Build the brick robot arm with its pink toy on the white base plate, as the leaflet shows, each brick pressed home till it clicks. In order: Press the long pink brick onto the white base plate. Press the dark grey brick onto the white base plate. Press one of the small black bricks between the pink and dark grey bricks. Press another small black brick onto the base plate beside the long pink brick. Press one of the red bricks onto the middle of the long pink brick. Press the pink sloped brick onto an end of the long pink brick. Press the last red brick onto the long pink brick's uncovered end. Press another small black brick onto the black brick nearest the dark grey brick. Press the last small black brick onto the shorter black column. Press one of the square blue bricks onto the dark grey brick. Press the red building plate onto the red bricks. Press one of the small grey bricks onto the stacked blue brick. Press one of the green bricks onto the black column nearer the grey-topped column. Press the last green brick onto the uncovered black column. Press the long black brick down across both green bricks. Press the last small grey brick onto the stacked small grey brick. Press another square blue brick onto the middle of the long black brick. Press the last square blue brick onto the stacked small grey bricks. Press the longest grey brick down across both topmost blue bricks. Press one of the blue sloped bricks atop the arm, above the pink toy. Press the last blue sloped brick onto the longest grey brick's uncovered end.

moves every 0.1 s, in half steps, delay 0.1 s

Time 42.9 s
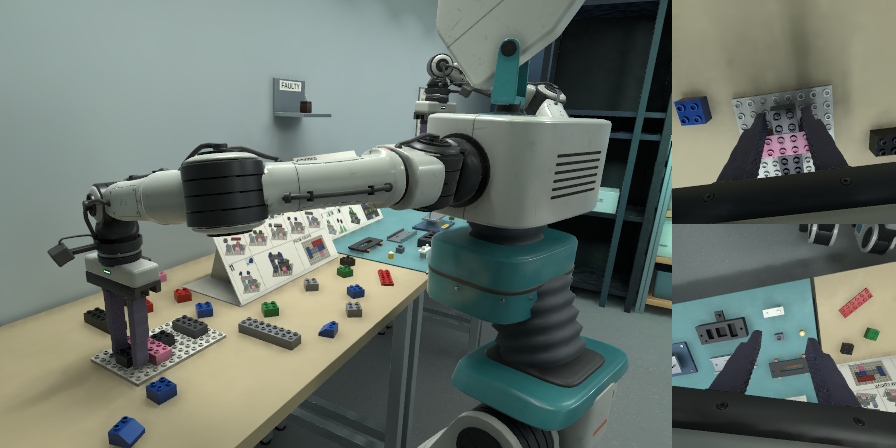C514 R571538568500600500424500435057e643492563 L419605419501600501415500552044e473522369

L500464507500500500512
L499462536502504499500
L498468569505510497500
L498478600507518493500
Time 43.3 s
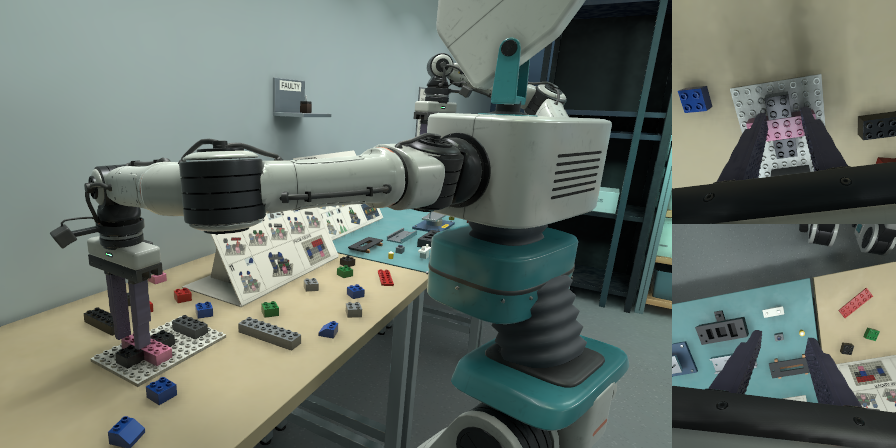C514 R571538568500600500424500435057e643492563 L419597427502600502416500555056e471521373

L498486619511526491500
Re499500498 L500494629513528490500e460480591
L501498628513528490500
L499496628511526491500
